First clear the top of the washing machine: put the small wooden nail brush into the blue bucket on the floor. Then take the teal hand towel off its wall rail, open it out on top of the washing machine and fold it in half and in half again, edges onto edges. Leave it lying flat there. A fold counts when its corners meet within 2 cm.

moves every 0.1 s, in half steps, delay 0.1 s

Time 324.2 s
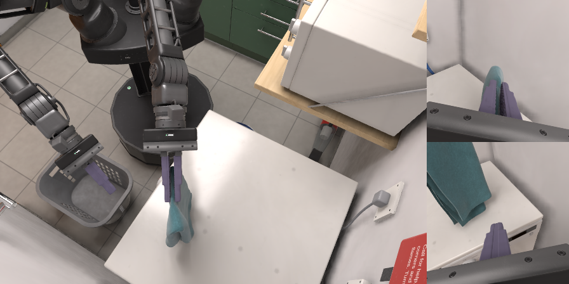C564 R433712316557561444430500429000e343646417 L479673298504544410400500496009e462632443

L523520504498500500500
L521516503498500500500
L515512504
L509506505498500500500
L503502504
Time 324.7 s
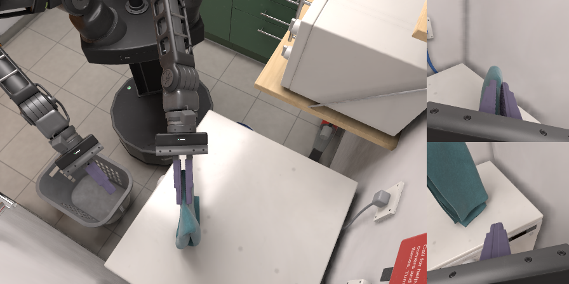C564 R433712316557561444430500429000e343647417 L484678298504543410400500495009e469630442

hold
hold
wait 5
L498492502
L494486503
L489478504
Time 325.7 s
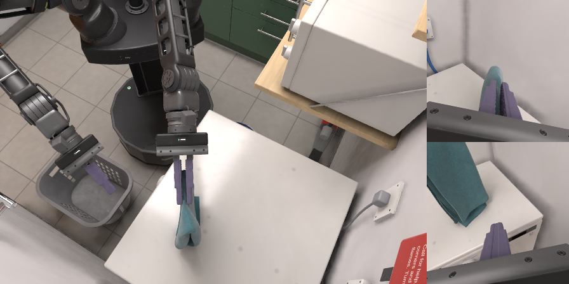C564 R433712316556561444430500429000e343646417 L484678298504542410400499495009e470630442

L482474503
L470472501500502498500
L464472500
L460480501
L456488502
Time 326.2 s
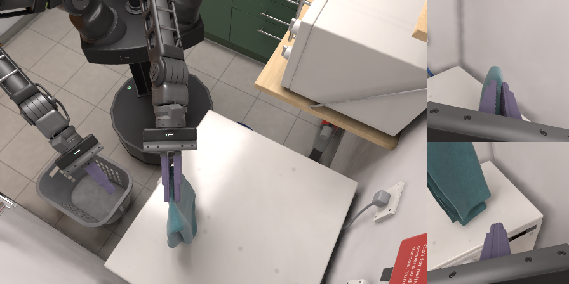C564 R433712316556561444430500429000e343646417 L477671298504543410400500496009e462631443

L456492502
L460498501
L474502502
L490506504
L507512503
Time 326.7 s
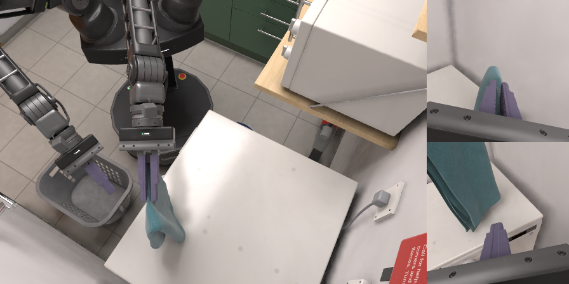C564 R433712316557561444430500429000e343646417 L466670298504542410400501496009e454634444

L523514502
L535512504
L539510505
L539508505
L543506505
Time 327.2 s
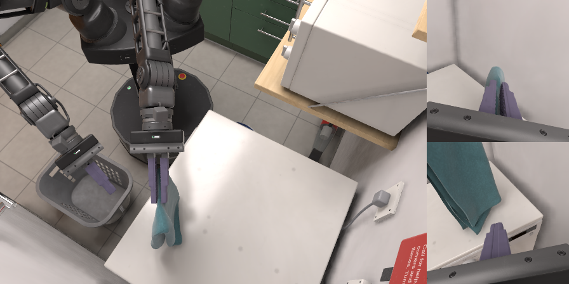C564 R433712316556561444430500429000e343646417 L472674298504542409400500496009e459632443

L546506506
L543504505
L538504506
L531504505
L523502504
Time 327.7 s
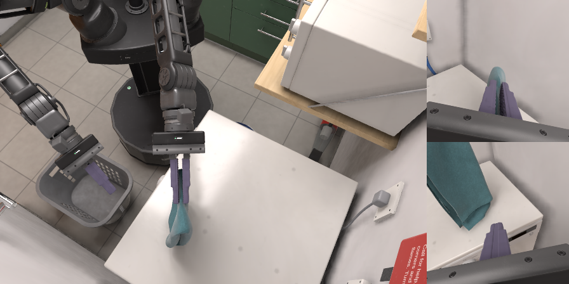C564 R433712316557561444430500429000e343646417 L483676299504542410400501496009e469630443

L515498504
L509498503
hold
hold
L501498504
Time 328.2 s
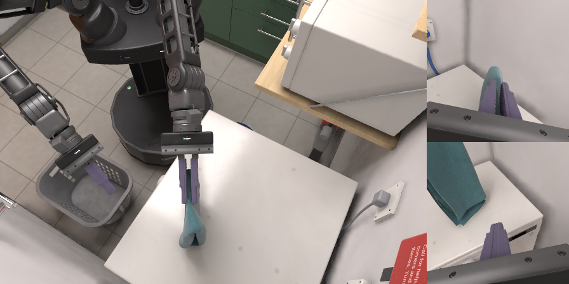C564 R433712316557561444430500429000e343646417 L487677299504542410400500496009e472629442

hold
hold
hold
hold
hold
